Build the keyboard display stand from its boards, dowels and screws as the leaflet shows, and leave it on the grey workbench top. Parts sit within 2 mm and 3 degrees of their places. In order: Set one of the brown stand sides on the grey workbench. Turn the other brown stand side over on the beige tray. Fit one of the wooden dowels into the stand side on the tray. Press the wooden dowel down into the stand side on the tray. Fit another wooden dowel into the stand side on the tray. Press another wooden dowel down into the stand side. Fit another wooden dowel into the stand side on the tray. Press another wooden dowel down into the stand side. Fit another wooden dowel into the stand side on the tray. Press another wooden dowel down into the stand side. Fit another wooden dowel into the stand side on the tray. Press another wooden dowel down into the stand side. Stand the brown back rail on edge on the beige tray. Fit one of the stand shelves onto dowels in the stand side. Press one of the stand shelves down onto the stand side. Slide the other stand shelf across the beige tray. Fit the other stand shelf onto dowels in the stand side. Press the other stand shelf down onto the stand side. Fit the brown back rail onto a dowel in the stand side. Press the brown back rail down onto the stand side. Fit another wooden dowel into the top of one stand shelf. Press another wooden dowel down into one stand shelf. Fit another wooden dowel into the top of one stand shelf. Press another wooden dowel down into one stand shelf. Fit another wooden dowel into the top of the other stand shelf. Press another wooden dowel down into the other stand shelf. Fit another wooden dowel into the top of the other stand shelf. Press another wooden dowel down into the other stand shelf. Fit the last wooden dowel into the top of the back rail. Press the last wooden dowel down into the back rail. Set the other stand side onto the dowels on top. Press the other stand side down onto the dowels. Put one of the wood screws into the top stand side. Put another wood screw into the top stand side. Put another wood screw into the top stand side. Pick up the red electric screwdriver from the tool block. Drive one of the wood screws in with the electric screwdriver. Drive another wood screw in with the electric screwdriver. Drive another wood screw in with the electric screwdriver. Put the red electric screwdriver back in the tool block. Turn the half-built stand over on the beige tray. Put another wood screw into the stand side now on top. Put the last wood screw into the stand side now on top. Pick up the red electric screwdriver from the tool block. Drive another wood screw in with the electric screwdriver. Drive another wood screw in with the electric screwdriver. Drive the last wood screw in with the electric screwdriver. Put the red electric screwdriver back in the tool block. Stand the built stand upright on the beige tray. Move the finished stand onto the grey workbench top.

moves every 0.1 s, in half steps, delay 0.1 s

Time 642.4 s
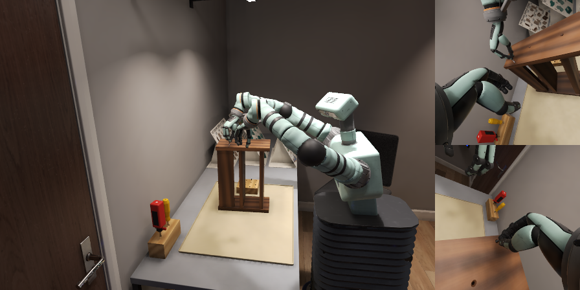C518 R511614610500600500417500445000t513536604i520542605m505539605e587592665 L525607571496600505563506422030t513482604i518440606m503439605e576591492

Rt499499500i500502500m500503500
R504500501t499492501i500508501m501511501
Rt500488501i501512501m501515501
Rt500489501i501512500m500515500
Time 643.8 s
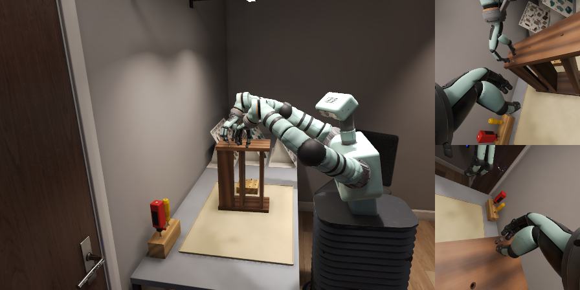C518 R511613610500600500417500445020t513523604i520556605m506555605e587592664 L525607571496600505563506422030t513482604i518440606m503439605e576591492

R504482501
hold
hold
R516488544488508505500
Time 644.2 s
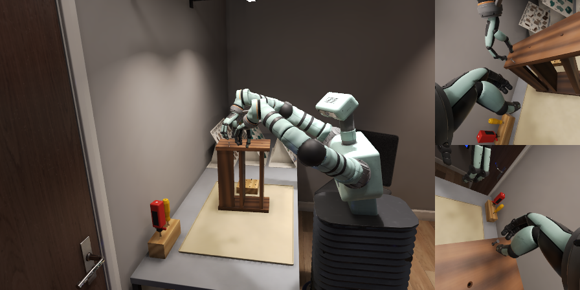C518 R511610610500600500417500445020t513523604i520556605m506555605e587591662 L525607571496600505563506422030t513482604i518440606m503439605e576591492

R529482587479518508500
R536490604478522510500e555502614
R539502603481522507500
R539516595486522504500
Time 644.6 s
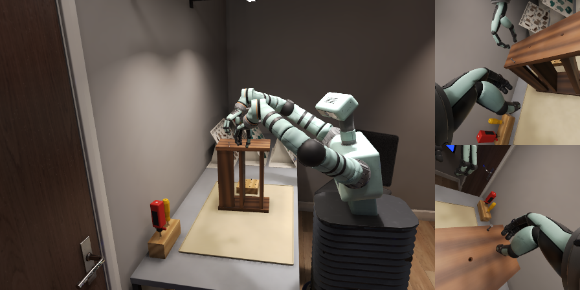C518 R516608627493599487411488457020t513523604i520556605m506555605e599591687 L525607572496600505562506422030t513482604i518440606m503439605e576591492

R538534586493522502500
R536550577498522499500
R534560568502522499500
R533568559506518495500
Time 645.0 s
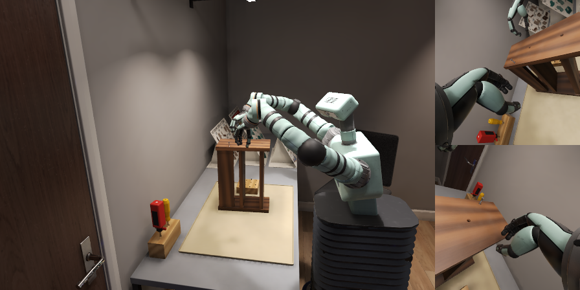C518 R523616643488598483405484472020t513523604i520556605m506555605e609594699 L525607571496600505563506422030t513482604i518440606m503439605e576591492

R533574553506516493500
R530578548509514492500
R528582541509512492500e522514519
R526586539509510492500e518518518
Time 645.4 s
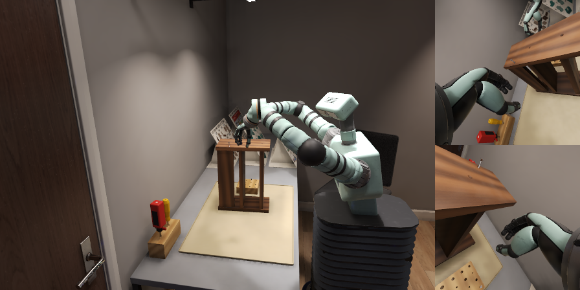C518 R530635657490599490402489485020t513523604i520556605m506555605e619600708 L525607572496600504563506422030t513482604i518440606m503439605e576591492

R525586534507510492500e510524515
R526588533506508493500
R524588532506506493500
R522588531506506493500
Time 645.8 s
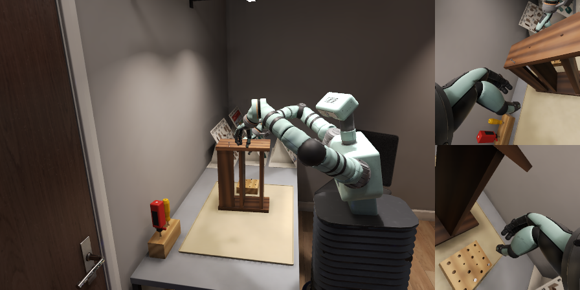C518 R535656665495600496401495491020t513523604i520556605m506555605e622605712 L525607572496600504563506422030t513482604i518440606m503439605e576591492

R522590531506504495500
R523590529503502497500
R523588529501502496500
R523590529
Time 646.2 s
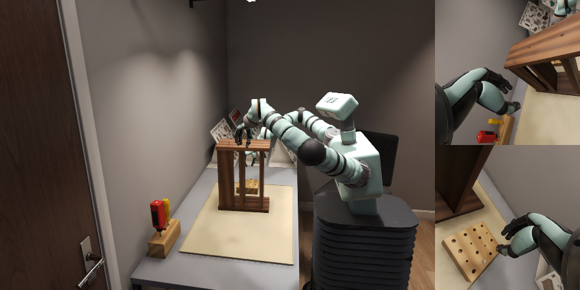C518 R539674672498600499400498494020t513523604i520556605m506555605e623611715 L525607572496600504563506422030t513482604i518440606m503439605e576591493

R519582526501500498500e498530506
R512548516e494516500
R505512506
hold
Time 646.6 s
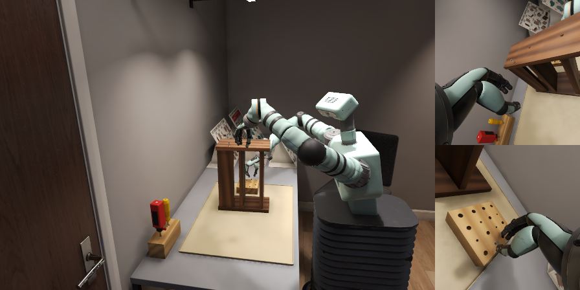C518 R543691677500600499400500494020t513523604i520556605m506555605e624617716 L525607572496600504563506422030t513482604i518440606m503439605e576591492

R502496499
R502498499
R501508498502500501500
R499518496
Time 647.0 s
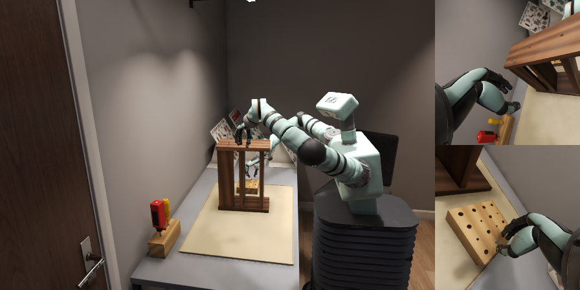C518 R543691677500600499400500494020t513523604i520556605m506555605e624617716 L525607572496600504563506422030t513482604i518440606m503439605e576591492

R501518496
R502514499
R502506499
hold
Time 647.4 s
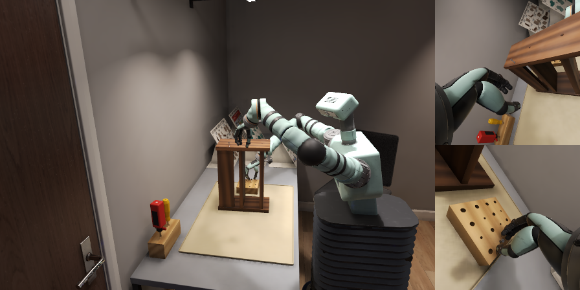C518 R543695677500600500400500494020t513523604i520556605m506555605e622619716 L525607572496600504563506422030t513482604i518440606m503439605e576591492

hold
hold
hold
R499498498
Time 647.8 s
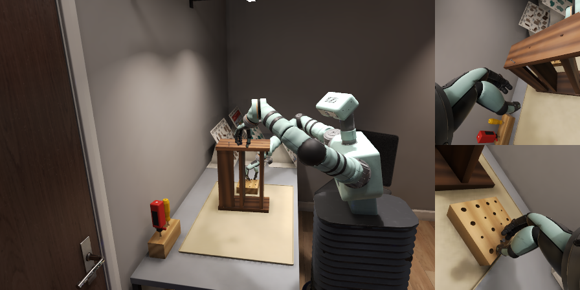C518 R543696677500600500400500494020t513523604i520556605m506555605e622619716 L525607572496600504563506422030t513482604i518440606m503439605e576591492

hold
hold
hold
Rt500505500i500496500m500496500
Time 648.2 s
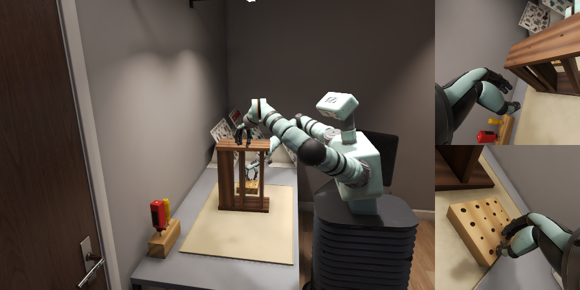C518 R543696677500600500400500494020t512523604i520556605m506555605e622619716 L525607572496600504563506422030t513482604i518440606m503439605e576591492

hold
Ri500496500m500495500
Rt500505500i500496500m500495500
Rt500505500i500496500m500495500
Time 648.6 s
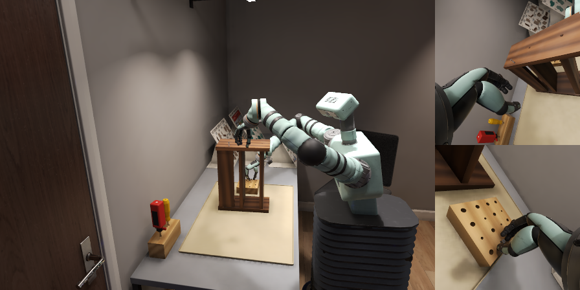C518 R543696677500600500400500494013t512526605i520552605m506551605e622619716 L525607572496600504563506422030t513482604i518440606m503439605e576591492

Rt500505500i500496500m500495500
Rt500505500i500495500m500495500
Rt500506500i500495500m500495500
Rt500507500i500495500
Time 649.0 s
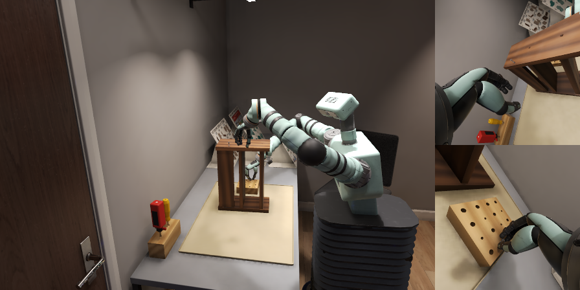C518 R543695677500600500400500494003t512530605i520547605m506545605e622619716 L525607572496600504563506422030t513482604i518440606m503439605e576591492

Rt501504498i499499499m500499499
Rt501505498m500499499
hold
Rt500506499i500497500m500497500
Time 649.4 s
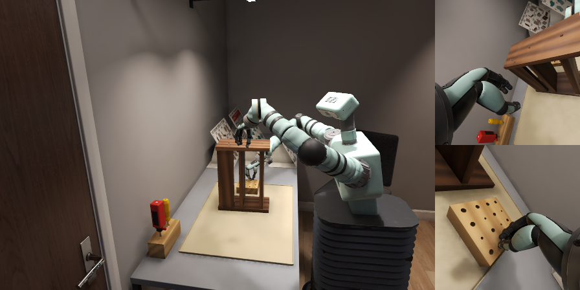C518 R543696677500600500400500494000t513534604i520545605m506543605e622619716 L525607572496600504563506422030t513482604i518440606m503439605e576591493

hold
hold
hold
hold
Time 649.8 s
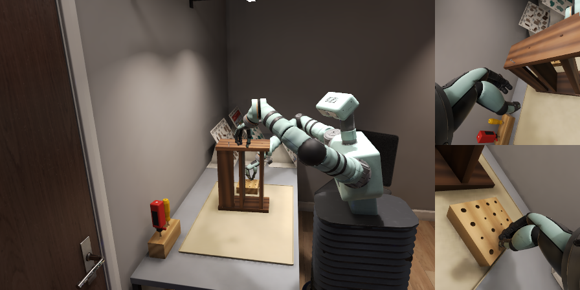C518 R543696677500600500400500494000t513535605i520544605m506542605e622619716 L525607572496600504563506422030t513482604i518440606m503439605e576591492

R501492498
R502484499
R502470499
R502458499
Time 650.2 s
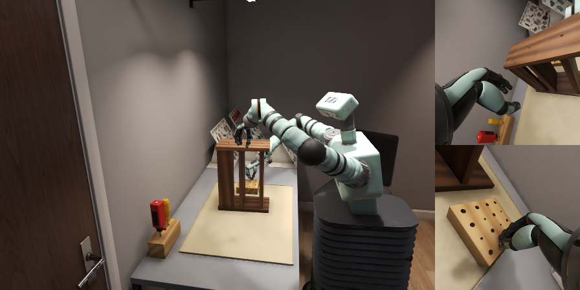C518 R543694677500600500400500494000t513535605i520543605m506542606e623618716 L525607572496600504563506422030t513482604i518440606m503439605e576591492

R502452499
R501446496500498500500
R501428482498492499500t500504499m499498499
R501410469496486499500
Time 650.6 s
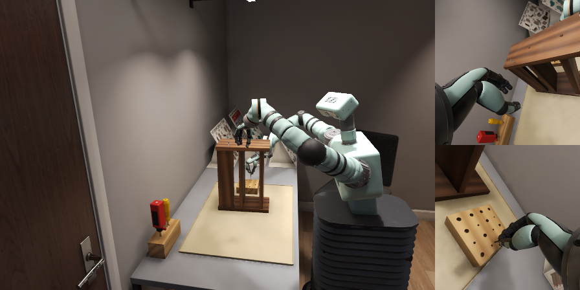C518 R543684677500600500400500493000t513536605i520543605m506542606e625614716 L525607572496600504563506422030t513482604i518440606m503439605e577591492

R500400463496484499500
R499396460498482501500i499498500m500498499
R498396462499484502500e496464486
R497398462499486502500t500502499
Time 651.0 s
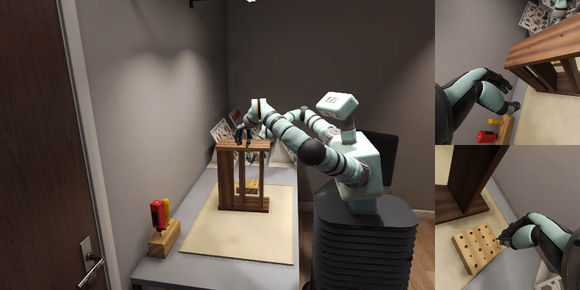C518 R542664669500600498402499481000t513538604i520542605m505541605e627607715 L525607572496600504563506422030t513482604i518440606m503439605e576591492

R495398459499484502500t500503499i500498499
R494400457499484504500m500497499
R492402454501486504500
R489402451501486504500t500502499m500500499
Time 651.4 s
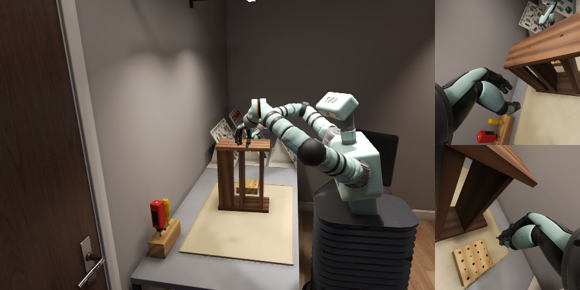C518 R541641660498600497405497470000t513537604i520543606m505541605e625600711 L525607572496600504563506422030t513482604i518440606m503439605e576591493

R488404449501486504500
R485408446501486502500e464460458
R482412439501486502500t500503499m500499500e458460450
R480416432501486502500
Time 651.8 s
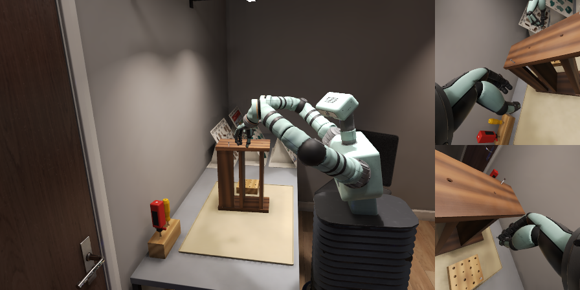C518 R538621649496600498409495460000t513537604i521543606m505541605e618592704 L525607572496600504563506422030t513482604i518440606m503439605e576591493

R474428426501486502500
R468444418502486501500
R462470410504486495500
R463494412502488492500
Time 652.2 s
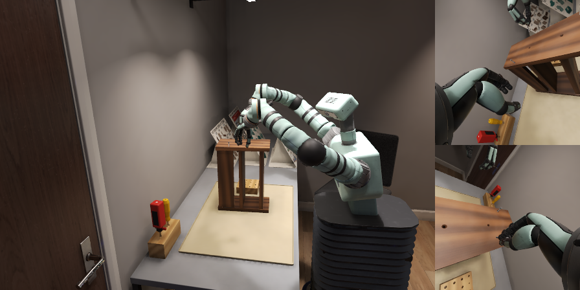C518 R530604630497600499414497448000t513537604i521543606m505541605e603584685 L525607572496600504563506422030t513482604i518440606m503439605e576591493

R476516445501494496500
R494530486
R503520503499500502500
R507504506
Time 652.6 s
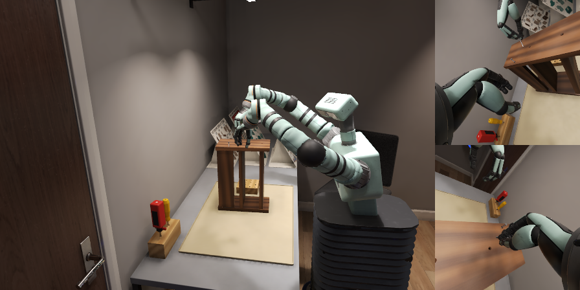C518 R526608619500600501417500445000t513537604i521543606m505541605e598586680 L524607571497600505563506422030t513482604i518440606m503439605e576591492

hold
hold
R504502501
R507504506
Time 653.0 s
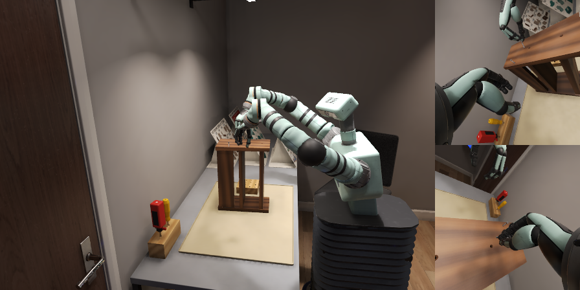C518 R526609620500600500417500445000t513537604i521543606m505541605e598586680 L525607571496600505563506422030t513482604i518440606m503439605e576591492

R508502509
R510502509
R510504507
R508504507
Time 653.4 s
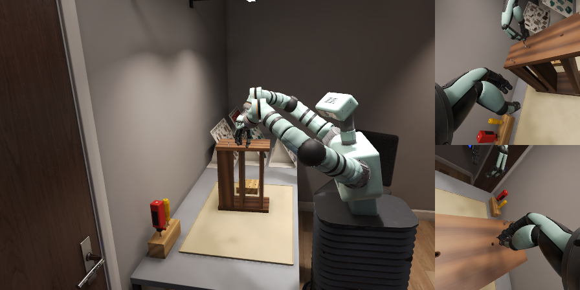C518 R527610621500600500417500445000t513537604i521543606m505541605e599587683 L525607572496600505563506422030t513482604i518440606m503439605e576591492

R507502506
R507502506
R507500504
hold
